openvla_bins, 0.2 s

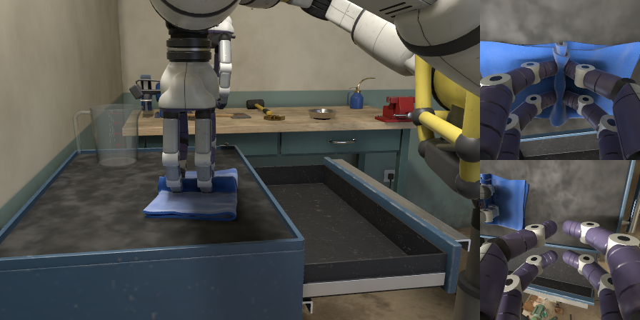R -77 -159 1134, -1 100 -4, -17 4 98, 8, tips 29 -16 234, 29 17 235, -29 17 234, -29 -17 234. L -96 43 883, 0 97 25, 2 -25 97, 4, tips 30 15 232, 29 -15 232, -29 -15 232, -29 15 232. Camera 1242, 0 -97 -24

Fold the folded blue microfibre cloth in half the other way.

128 128 128 128 128 128 10 128 128 128 128 128 128 128 128 128 128 128 128 129 110 126 139 126 128 0 128 128 128 128 128 128 128 128 128 128 128 128
